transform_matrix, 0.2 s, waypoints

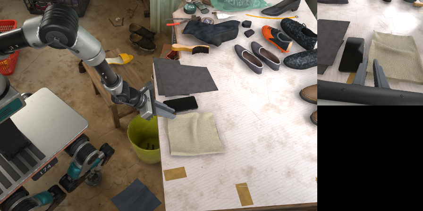R 495 -483 597, 55 -50 -67, -67 -74 0, 19. Camera -86 -900 1652, 44 38 -81, 65 -76 1
matrix: 0.498 -0.668 0.553 0.495 -0.445 -0.744 -0.499 -0.483 0.745 0.003 -0.667 0.597; gripper: 0.019

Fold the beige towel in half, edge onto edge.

matrix: 0.498 -0.668 0.552 0.495 -0.445 -0.744 -0.499 -0.484 0.744 0.003 -0.668 0.594
